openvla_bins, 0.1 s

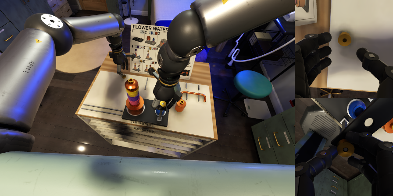R 63 25 496, 0 53 85, 78 -53 34, 21, tips 0 -18 144, 23 12 145, 0 21 147, -23 12 145. L -161 -177 797, 0 53 85, -12 84 -53, 40, tips 0 30 145, 23 -28 147, 0 -28 146, -23 -28 147. Base. Head 3 58. Camera 1514, 0 -53 -85

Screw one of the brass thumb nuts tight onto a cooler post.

127 128 128 128 150 164 12 128 128 128 128 128 128 128 128 128 128 128 128 128 128 128 128 128 128 81 128 128 128 128 128 128 128 128 128 128 128 128 128 128 128 128 128
